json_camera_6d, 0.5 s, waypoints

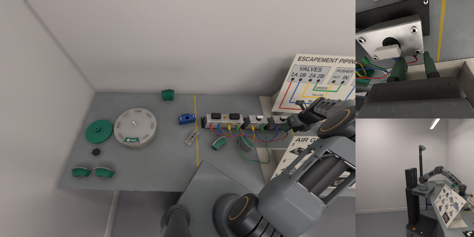R 595 51 726, 0 50 87, 100 2 -1, 40. Base. Head 35 60. Camera 734, 0 -50 -87
{"arm": {"position": [0.595, 0.051, 0.726], "rotation": [0.024, -0.866, 0.499, 1.000, 0.023, -0.009], "gripper": 0.040}, "base": [0.000, 0.000, 0.000], "head": [0.612, 1.048]}

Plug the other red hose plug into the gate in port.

{"arm": {"position": [0.597, -0.025, 0.649], "rotation": [0.023, -0.865, 0.501, 1.000, 0.022, -0.008], "gripper": 0.040}, "base": [0.000, 0.000, 0.000], "head": [0.612, 1.048]}
